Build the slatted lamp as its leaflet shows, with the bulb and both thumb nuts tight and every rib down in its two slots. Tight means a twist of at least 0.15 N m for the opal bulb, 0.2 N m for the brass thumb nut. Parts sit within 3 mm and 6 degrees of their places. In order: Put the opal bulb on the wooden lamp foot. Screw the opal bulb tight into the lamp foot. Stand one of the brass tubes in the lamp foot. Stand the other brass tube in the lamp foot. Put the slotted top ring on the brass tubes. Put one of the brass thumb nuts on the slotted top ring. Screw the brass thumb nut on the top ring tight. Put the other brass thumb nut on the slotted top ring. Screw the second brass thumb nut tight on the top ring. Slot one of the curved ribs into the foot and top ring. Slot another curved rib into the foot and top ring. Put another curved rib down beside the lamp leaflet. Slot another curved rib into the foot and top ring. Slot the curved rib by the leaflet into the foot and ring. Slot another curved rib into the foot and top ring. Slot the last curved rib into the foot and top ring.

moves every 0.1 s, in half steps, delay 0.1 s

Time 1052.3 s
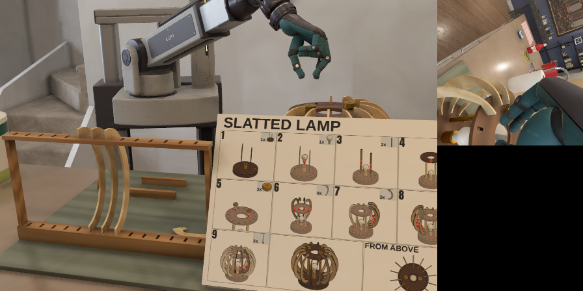C519 R543549532492590458596496473019t515531622i524564623m507564623r492531578l482532571e503512575

R421518457508508497500t500495500i500505500m500505500
R424524454511510496500t500495500i500504500m500504500
R424528451512510495500t500496500
R429530450512510495500
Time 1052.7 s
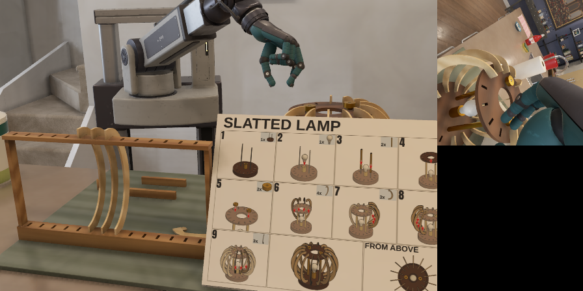C519 R527553523493593464595495468029t515526622i524569623m507570623r492531578l482532571e490516566

R435534444514512493500
R444536439516514490500
R448540435518514489500
R454548434518514489500
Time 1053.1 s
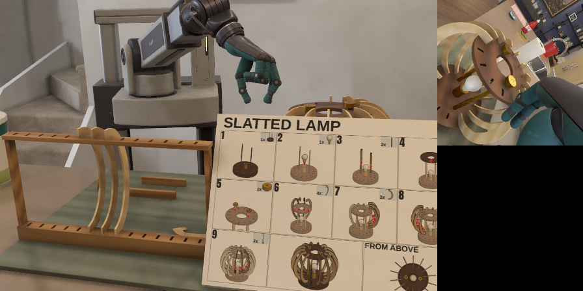C519 R513562510497597477591493458031t515525622i524570623m507571623r492531578l482532571e479521553

R462552431518514491500
R470556430518514491500
R481560433516512490500
R491564440515510492500
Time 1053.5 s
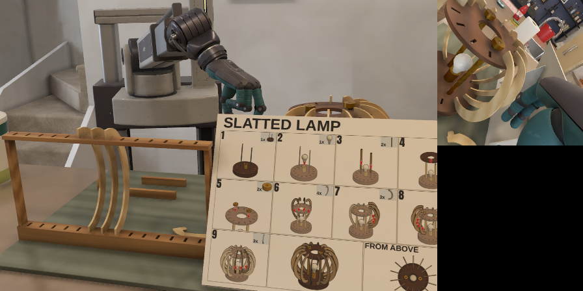C519 R507572498502599488586492450031t515525622i524570623m507571623r492531578l482532571e473530537

R503568447511508496500
R511570454507506498500
R517576462504504501500
R519578472
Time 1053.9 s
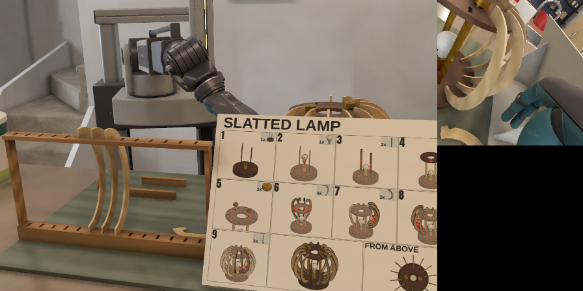C519 R509587488505600496583494445031t515525622i524570623m507571623r492531578l482532571e475543525

R521580481500502503500
R522582490
R520572496
R514556499
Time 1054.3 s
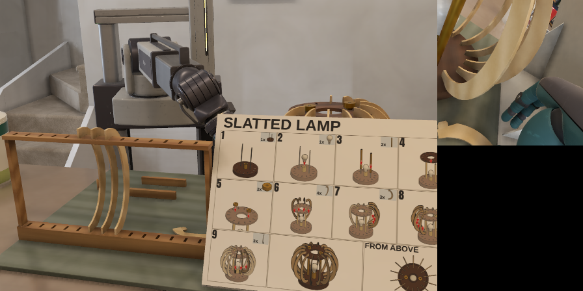C519 R514605485503600497583496444031t515525622i524570623m507571623r492531578l482532571e480556522

R507534501
R503522503
hold
hold
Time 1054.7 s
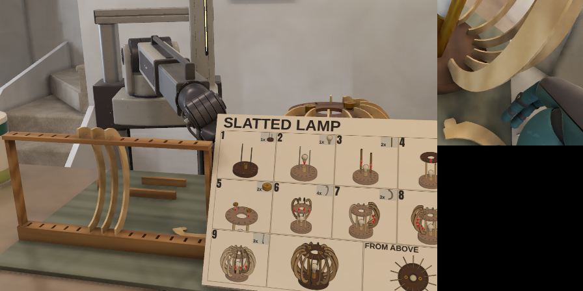C519 R515611485503600497583496444031t515525622i524570623m507571623r492531578l482532571e481561523

R498500499
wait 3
R497502500
R497506500503502500500
R497510500504504501500
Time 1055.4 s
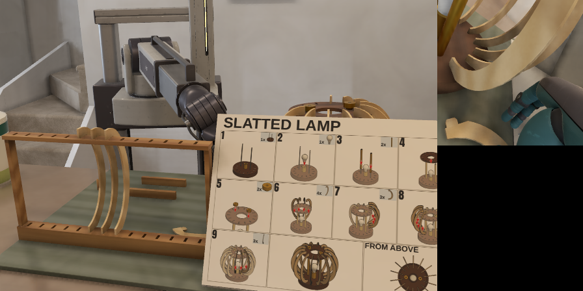C519 R515612485503600498582497443031t515525622i524570623m507571623r492531578l482532571e482562523

R497512500
R497512500
R497512500
R497510500
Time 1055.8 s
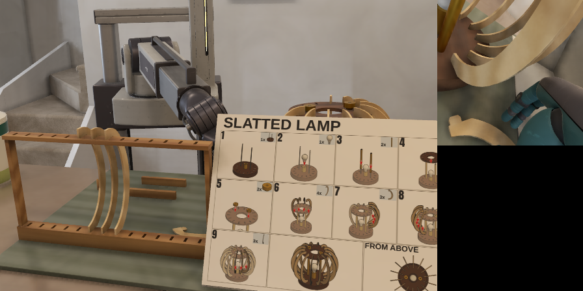C519 R515615485502600499582497442031t515525622i524570623m507571623r492531578l482532571e482564523

R498510499
R498510499
R498510499
R498508499
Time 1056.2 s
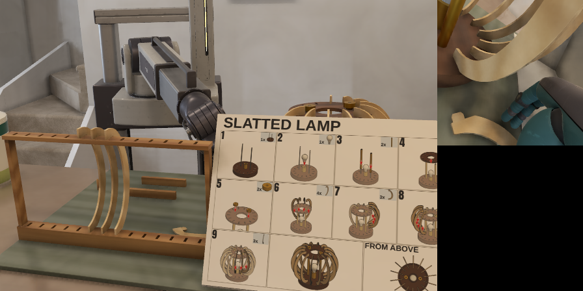C519 R515617485502600498582497442031t515525622i524570623m507571623r492531578l482532571e482566523

R498508499
R497508500
R497506500
R496506499
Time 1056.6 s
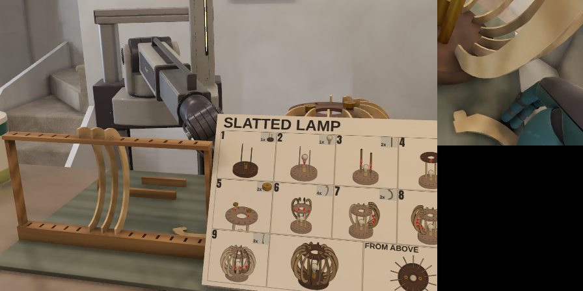C519 R515618485502600498582497442030t515525621i524570623m507571623r492531578l482532571e482567523

R496508499
R498500499t500499501
hold
Rt500498501
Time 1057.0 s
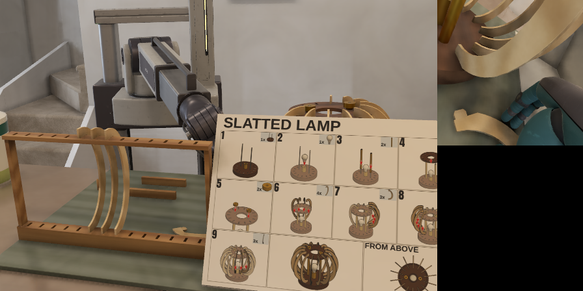C519 R515618485502600499582498442030t515525622i524570623m507571623r492531578l482532571e482567523

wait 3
R497502500502500501500t500501500m500499500
R498502499503500503500t500503500i500497500m500496500
R498502499505502504500
hold
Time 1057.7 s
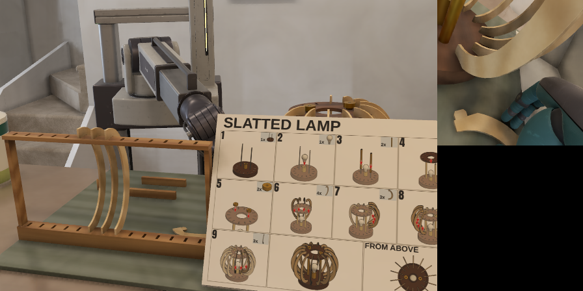C519 R515618485501600500582499442028t515526622i524569623m507569623r492531578l482532571e483566522

R498502499500500503500t501505499i500501500r500500499l501500499
Rt501510498i500498500m499497499r500499496l501499497
Rt501512497i499497500m499496499l502499496
Ri499496499r500499496l502499496
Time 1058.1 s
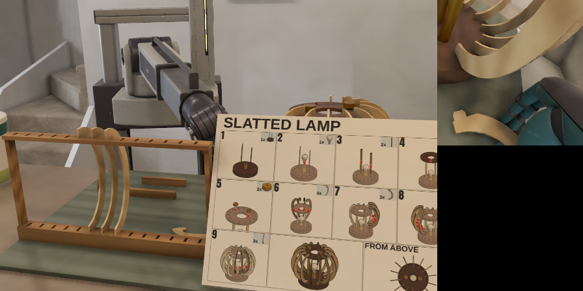C519 R515619485499600501581501442020t515532621i524567623m506566622r492531576l482532569e483566522

Rt500503499r500499496l502499496
Rt500500501i500499500m500498500r500499496l501499496
Rt500498501i501500501r500499496
R496502502i501501501m500499500l500501499
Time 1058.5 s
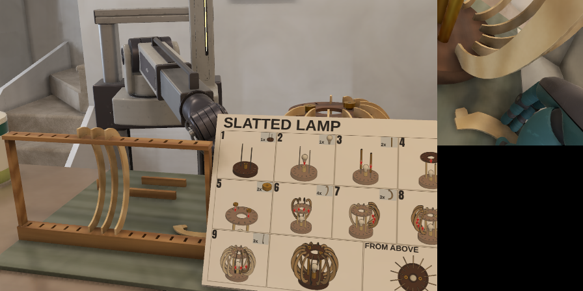C519 R515619485499600501581501442017t515534621i523566623m506566623r492530572l483530564e483566522

R496502505t499498500r500500499l500501502
R495502509r499501501l500501503
R494502510i500499499m501497499r499501502l500501504
R494502510t500498501m501500500r500501502
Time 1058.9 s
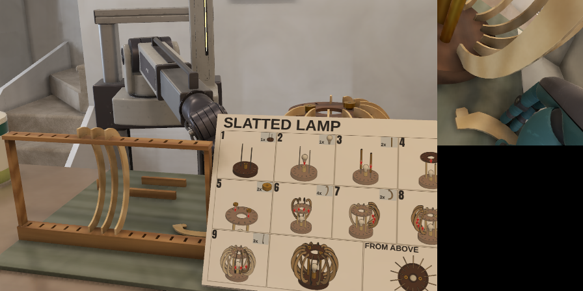C519 R515619486499600500581501442020t515531621i524567623m506566623r492530572l483531564e483566523

R494502510t500498500r500500502l500501503
R495502509t500501500m500499500
R495502509t501498500m500501500r500500501l500500503
Rt501499500m500499500
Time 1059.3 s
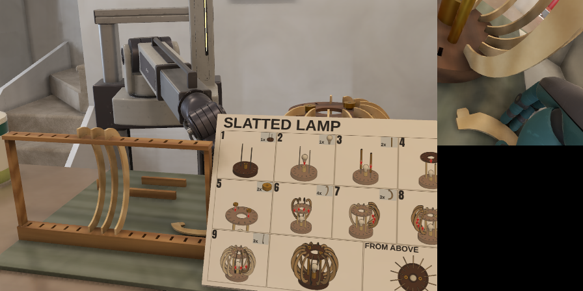C519 R514619488499600500581501442021t515531621i524566622m506567623r492530575l482532567e482566525

Rl500500501
Rt500503499i500499500m500498499r500500498l501500499
Rt500506499i499497500m500496499r500499496l501500497
Rt500498501i500501501m500500501r500501502l500501502
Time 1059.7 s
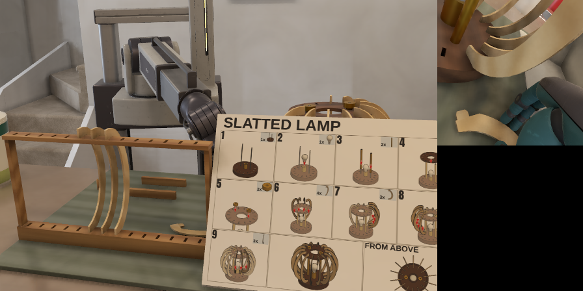C519 R514619489499600500581501442020t515531621i524566622m506567622r492531575l482531567e482566526

R498500499m500501501
Rt500495501i500502500l500501502
Rl500500502
Rt500496501
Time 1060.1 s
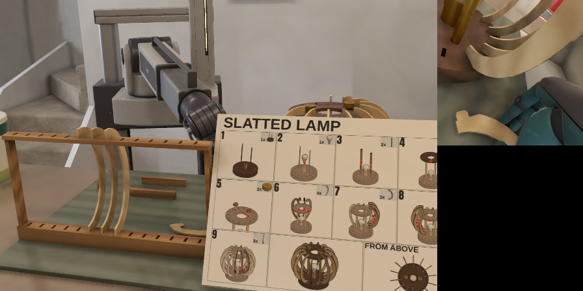C519 R514619489499600500581501442022t515529622i524567623m506566623r492532577l482532569e482566526

Rm500502500
Rt500496500m500503500
R497498500t500493500i500503500m500506500
R497492500t500495500i500501500m500502500
R495484496498504499500t500495500i500504500m500504500
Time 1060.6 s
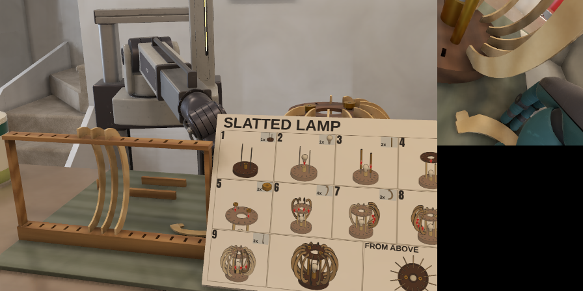C519 R514618489499600501581501442030t515524622i523569623m506570623r492532578l482532570e482565526

R491478495498508499500t500499500i500502500m500501500
R487474491500514500500t500497500i500505500m500504500
R480474486500524500500t500501500i500502500m500501500
R476480482500530500500t500497500i500504500m500504500
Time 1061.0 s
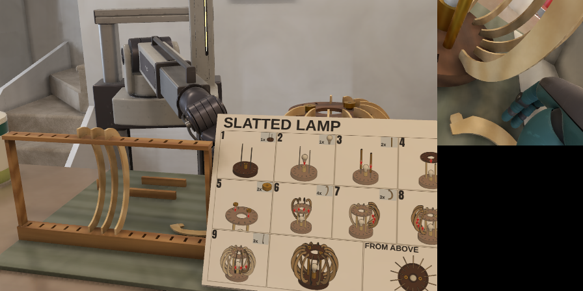C519 R512614488499600500577501436036t515521622i524572623m506573623r492532578l482532570e481561527

R472488481500534500500t500499500i500501500m500501500
R472494481498536499500t500496500i500504500m500504500
R472496481498538499500t500493500i500507500m500506500
R473498482500536500500t500490500i500510500m500509500
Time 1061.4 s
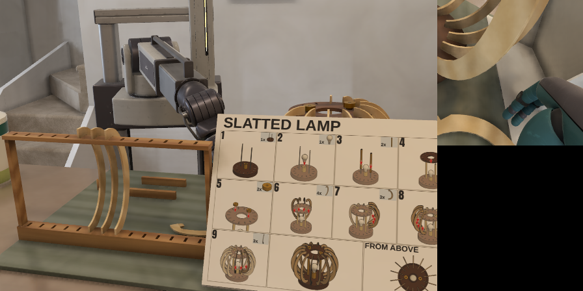C519 R506611484500600500555500417044t515518622i524577623m506577623r492532578l482532570e480560528

R473500482500534500500m500508500
R477500483500530500500
R482502487499524502500
R488500492499514502500
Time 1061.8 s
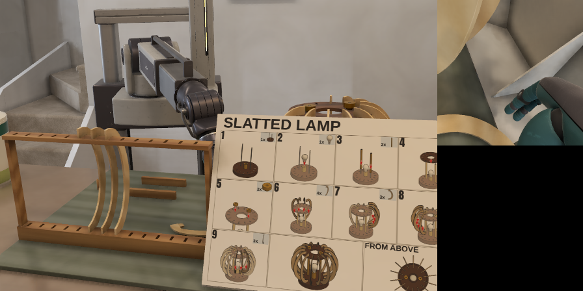C519 R502611481501600501537500407059t515511622i524585623m506585623r492532578l482532570e480560529

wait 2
R497500500500500500500
hold
Rt500499500i500502500m500498500
R498500499t500494501i498507499m499488498
